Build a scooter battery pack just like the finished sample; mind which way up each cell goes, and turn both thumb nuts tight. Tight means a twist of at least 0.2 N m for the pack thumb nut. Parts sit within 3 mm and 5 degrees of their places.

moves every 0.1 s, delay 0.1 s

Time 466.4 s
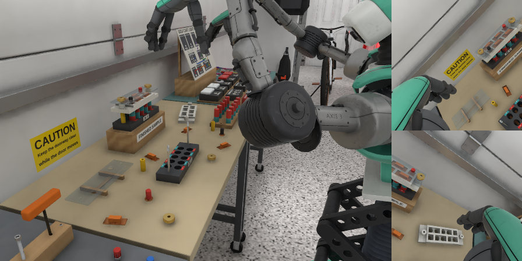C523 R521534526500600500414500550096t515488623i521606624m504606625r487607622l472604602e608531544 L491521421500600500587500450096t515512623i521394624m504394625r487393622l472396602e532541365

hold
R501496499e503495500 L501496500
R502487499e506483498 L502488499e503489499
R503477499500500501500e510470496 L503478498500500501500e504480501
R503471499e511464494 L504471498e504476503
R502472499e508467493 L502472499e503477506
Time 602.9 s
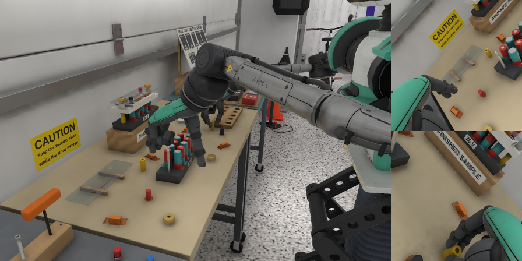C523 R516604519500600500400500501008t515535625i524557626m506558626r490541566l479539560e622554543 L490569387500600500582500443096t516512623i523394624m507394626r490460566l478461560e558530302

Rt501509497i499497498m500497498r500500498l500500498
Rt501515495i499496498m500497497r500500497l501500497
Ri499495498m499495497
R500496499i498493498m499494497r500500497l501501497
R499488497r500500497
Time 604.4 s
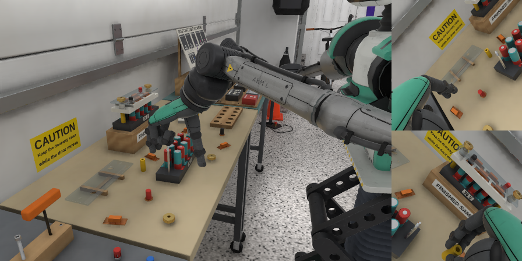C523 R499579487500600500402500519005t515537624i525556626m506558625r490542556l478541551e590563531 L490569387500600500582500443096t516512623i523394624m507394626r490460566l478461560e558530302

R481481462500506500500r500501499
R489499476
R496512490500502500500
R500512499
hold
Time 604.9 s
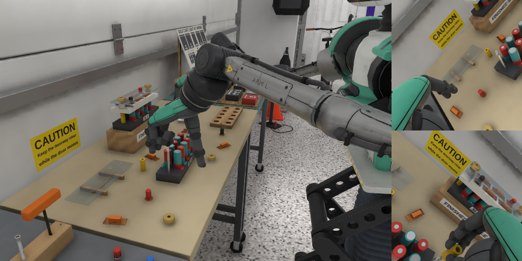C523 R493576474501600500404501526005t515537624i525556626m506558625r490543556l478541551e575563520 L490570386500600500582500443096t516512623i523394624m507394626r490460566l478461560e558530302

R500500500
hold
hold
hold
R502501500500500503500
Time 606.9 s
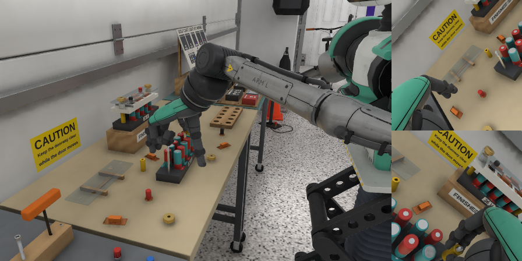C523 R494591474496600499404496526005t515537624i525556626m506558625r490543556l478541551e581568522 L490569387500600500582500443096t516512623i523394624m507394626r490460566l478461560e558530302

R500519499
R500515499
R500509499
R500503499
hold
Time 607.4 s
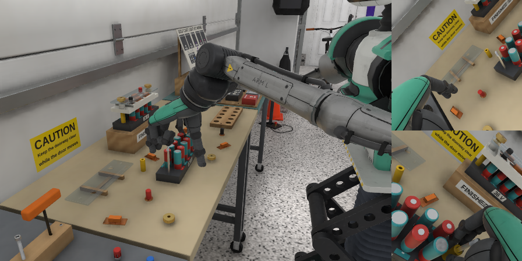C523 R494599474496600499404496526005t515537624i525555626m506558625r490543556l478541551e584572521 L490569387500600500582500443096t516512623i523394624m507394626r490460566l478461560e558530302

hold
R500499499t501506499i499496499m500497499 Lt499490502i500505501m500505500
Rt501500500i500499500m500499500 L500499500t499484502i500511501m500511500
R500498499t500499500i500501500m500501500 L497497505t500484501i500512501m500511500
R500496499t500499500i500502500m500502500 L493496512500499500500t500489500i500511500m500511500
R500486500t500498499i500503499m500502499 L486504526t500491500i500511500m500511500
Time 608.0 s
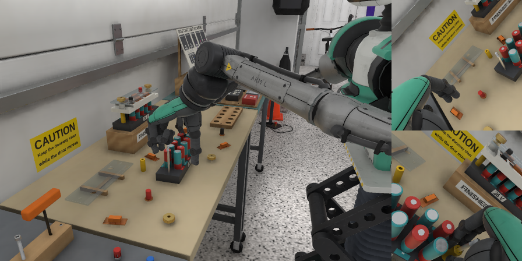C523 R494598474496600499404496526008t514535625i525557626m506559626r490543556l478541551e584572521 L489569388500600500582500443076t515497625i523406626m507404626r490460566l478461560e557530303

R500475500t500497500i500503500m500502500 L480514538500498500500t500488500i500510500m500511500e463500526
R499463500t500492500i500509500m500508499r500500503l500500502 L476522546500498500500t500487500i500511500m500512500e459501532
R500457500t501487500i499514500m500513499r500499504l500499503 L475523548i500511500m500512500
R500449501t501484500i499517500m500516500r500498507l501498506 L475524548500498501500t500491500i500511500m500512500
R500448504t501482500i499518500m501517500r500499504l500499504e484478501 L476524547500497501500t500491500i500512500m500513500
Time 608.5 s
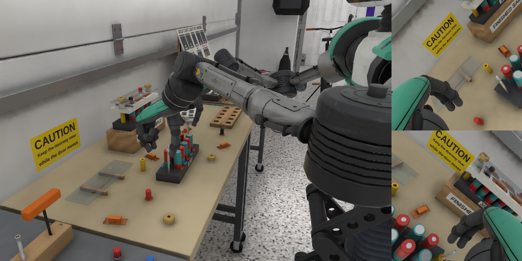C523 R493583474496600499404496526029t515525625i524568625m506570625r490542559l478541553e579568521 L479577407501600500584499445044t515481625i523423626m507422626r490460566l478461560e540530316

R499461519500498500500t500482500i500518500m501517500r500500504e496480509 L476524547t500500499i500502499m500502499
R499481537500497499500t500483500i500517500m500516500r500500502l500500502 L475524548501498501500t500495499i500505499m500504499r500500499l501500499
R499501551500497499500i500511500m500510500r500500502 L475524549501498501500t500497500i500504500m500504500r500501500l501500500
R500512555500497499500r500500502 L476524547500498501500t500497500i500504500m500505500r500500501
R499517556500497500500r500500502l501500501 L480520538500498501500i501500500m500501500r500500501
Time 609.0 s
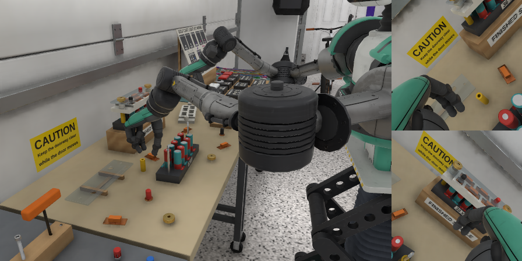C523 R493571489497600499403497523077t515502625i524593626m506593625r490541564l478540558e580561526 L467589431501600500586499448026t515474624i523433625m507432625r490460566l479461560e525535339

R499518556500496500500l501500501 L486514527t500495499i500502499m500502499r500499499l500500499
R499518555501496499500r500499501 L493507514t500499500i500501500m500501500r500500499l500499500
R500518554501497499500l500500501 Lt500498500
R499517554500497500500 Lt500495499i500502500m500503499r500500498l500500499
R499518555500497500500 Lt500500501i500500501m499500500r500500501l500501500
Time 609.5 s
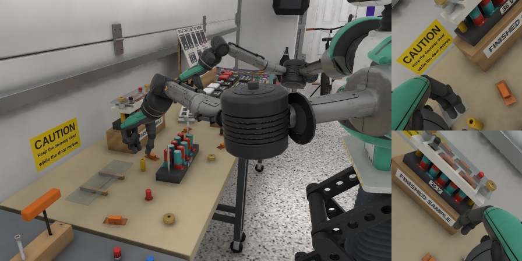C523 R492581516498600500401498517078t515500625i524593626m506593625r490540566l479539559e594560535 L462594441500600500586500450022t515471624i524435625m507435625r490460566l479460560e521538352

R499517556501497500500 L500500500t500501500r500500501
R499518556501497499500 Lt500503501i500499500m500499501l500500501
R499517555500496500500e503494504
R498517554500496500500
R499516554501497500500
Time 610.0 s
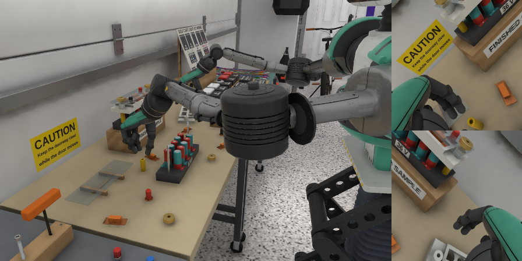C523 R492589544499600499400499510078t515500625i524593626m506593625r490540566l479539559e599559537 L462594441500600500586500450022t515472625i524435625m506435625r490460566l479461560e521538352

R499517552501497499500
R499514542
R499510530501498500500
R500505515
hold
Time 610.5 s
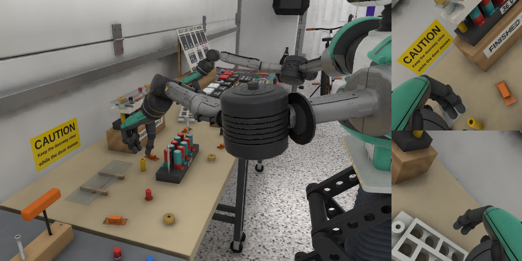C523 R491596565501600500400501506078t515500625i524593626m506593625r490540566l479540559e594557536 L462594441500600500586500450022t515472625i524435625m506435625r490460566l479461560e521538352

R500499500
hold
hold
L499506502
L498512503
L498518504e499505506
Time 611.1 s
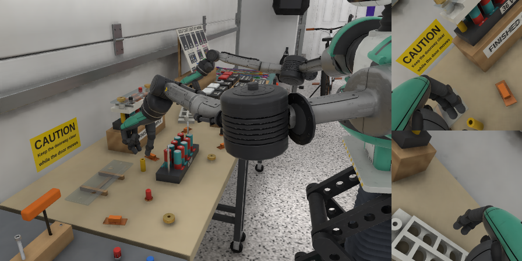C523 R491597565500600501400500506078t515500625i524593626m506593625r490540566l479540559e593557536 L461596441500600500586500450022t515472625i524435625m506435625r490460566l479461560e521539353

L498520503e500505505
L499518502
L500514500
L500508499
hold
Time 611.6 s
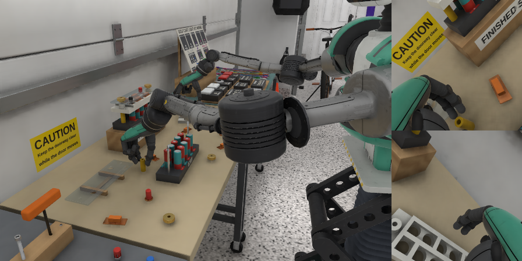C523 R491597565500600501400500506078t515500625i524593626m506593625r490540566l479540559e593557536 L461604442500600500586500450022t515472625i524435625m506435625r490460566l479461560e521541355

L500500500
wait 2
Lt500494500i500504500m500505500
L501500501
Lt500494500i500504500m500505500
Lt500494500i500505500m500505500
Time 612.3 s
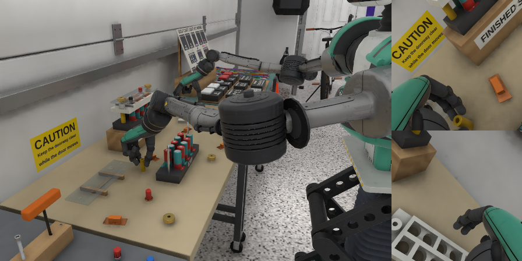C523 R491597565500600501400500506078t515500625i524593626m506593625r490540566l479540559e593557536 L461604442500600500586500450014t515467625i524438625m506439625r490460566l479461560e521542355

Lt500495500m500505500
Lt500494500i500505500m500506500
Lt500496499i500501500m500501499
Lt501492497i499502499m500503498r500500498l500500498
Lt501487495i499504498m499504497r500500497l501500497
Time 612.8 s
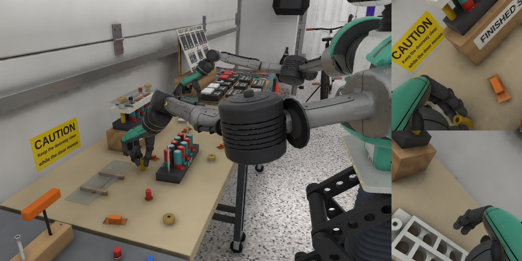C523 R491597565500600501400500506078t515500625i524593626m506593625r490540566l479540559e593557536 L461604442500600500586500450008t515464625i524441626m507442626r490460566l479461560e521542355

L500498499i499506497m499506497
L502490498501499500500t501488496i499507498m499507497r500500497l501499497
L505479497501498500500r500500497
L514467492500495500500l500500498
L524458486499491500500r500500497l500500498
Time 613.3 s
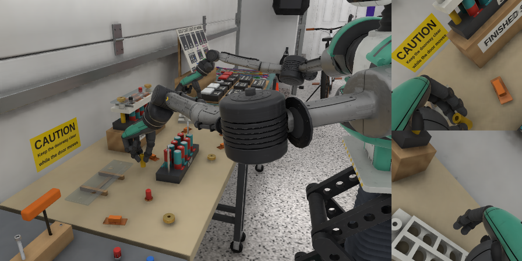C523 R491597565500600501400500506078t515500625i524593626m506593625r490540566l479539559e593557536 L462599442500600501587500451005t515462624i524441626m506443625r490460561l479460556e521541353

L530453481500489500500e504477476
L531453481500489500500m500505498r500499497l500499498
L531454481499489499500
L530459482499489499500r500499498l500499498
L522479487499492499500
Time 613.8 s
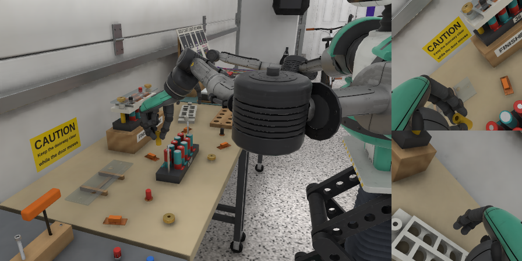C523 R491597565500600500400500506078t515500625i524593626m506593625r490540566l479539559e593557536 L476577433499600501595501468005t515462624i524441626m506443625r490459558l479459553e523531342

L513502492499496499500
L505511497i498507497r499499499l500499499
L502506499500499499500
hold
L501499500r500498499
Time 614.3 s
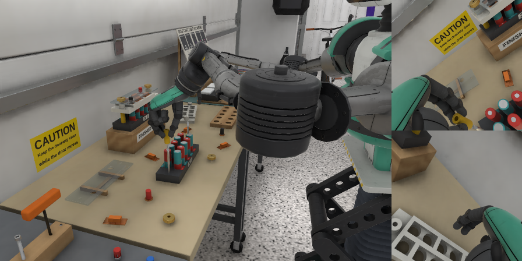C523 R491597565500600501400500506078t515500625i524593626m506593625r490540566l479540559e593557536 L481576430500600500597500474005t515462624i524441625m506443625r490458556l478458551e525530339

hold
R500503499 L500500500
R499509498499500500500 L501503499502500501500
R499516498 L502505499502500502500
R499520498 L502505499
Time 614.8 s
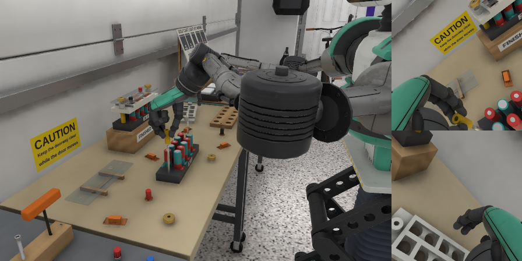C523 R491600565500600500400500506078t515500625i524593626m506593625r490540566l479539559e593558535 L482577430499600502597502474005t515462624i524441625m506443625r490457556l478458551e525531338

R499520498 L501506500
R499517499 L500507500
R500512501 L500507500
hold
hold
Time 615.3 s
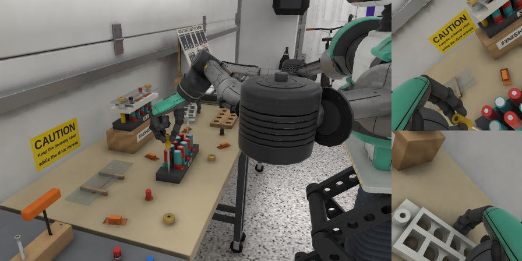C523 R491607565500600500400500506078t515500625i524593626m506593625r490540566l479540559e592560534 L482580430499600502597502474005t515462624i524441625m506443625r490457556l478458551e525532338

hold
hold
L500510500e500500499
L500520500
L500528500
L500529500501500500500
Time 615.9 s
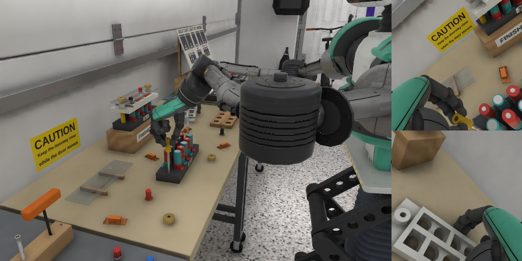C523 R491607565500600500400500506078t515500625i524593626m506593625r490540566l479540559e592561534 L482584430498600502597502474005t515462624i524441625m506443625r490457556l478458551e525533338

L501528499
L500524499
L500519500
L501515501
L501508500
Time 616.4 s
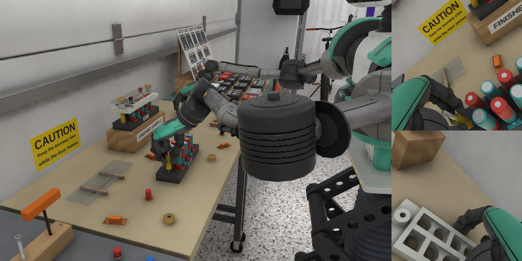C523 R491607565500600500400500506078t515500625i524593626m506593625r490540566l479540559e592561534 L482597430498600503597502474005t515462624i524441625m506443625r490457556l478458551e525539338

hold
L500500500
hold
hold
R501501500t500504500i500497500m500495500 Lt500494498i499504499m500503499
